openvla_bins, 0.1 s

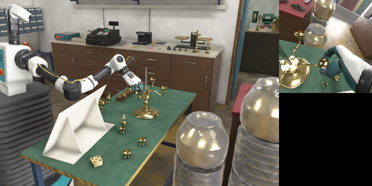R -10 -8 1463, 18 82 54, 72 26 -64, 38, tips 14 19 124, 23 72 125, 6 72 125, -10 43 56, -22 42 51. Base. Camera 740, -1 -93 -37

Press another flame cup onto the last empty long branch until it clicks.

128 128 128 128 128 128 61 128 123 129 128 130 128 128 130 129 128 128 128 128 128 128 128 128 128
